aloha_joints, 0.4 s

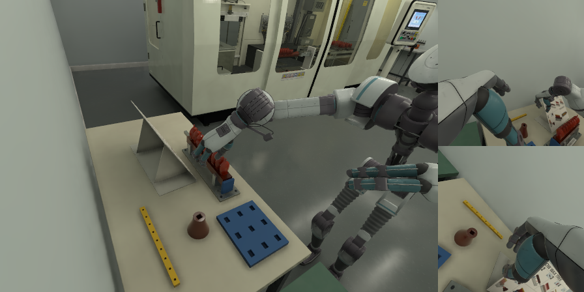R joints 95 41 -47 96 34 -102 26, 844 -324 264, -4 -36 -93, 100 -6 -2, 40, tips 21 28 153, 33 88 155, 9 88 155. L joints 81 40 -19 114 78 -68 42, 711 102 455, 7 -76 -65, -89 25 -38, 119, tips 21 14 152, 30 -130 154, 6 -130 154. Torso joints 444. Base. Camera 1212 187 769, -50 -64 -58, -82 56 9
[1.410, 0.697, -0.326, 1.998, 1.363, -1.180, 0.741, 1.00, 0.021, 0.014, 0.152, 0.030, -0.130, 0.154, 0.006, -0.130, 0.154, 1.652, 0.716, -0.815, 1.670, 0.599, -1.774, 0.453, 0.34, 0.021, 0.028, 0.153, 0.033, 0.088, 0.155, 0.009, 0.088, 0.155, 0.444, 0.000, 0.000, 0.000]

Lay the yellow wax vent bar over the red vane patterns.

[1.409, 0.697, -0.326, 1.997, 1.363, -1.178, 0.740, 1.00, 0.021, 0.013, 0.152, 0.030, -0.130, 0.154, 0.006, -0.130, 0.154, 1.644, 0.592, -0.803, 1.405, 0.574, -1.574, 0.416, 0.34, 0.022, 0.027, 0.153, 0.033, 0.088, 0.155, 0.009, 0.089, 0.155, 0.444, 0.000, 0.000, 0.000]
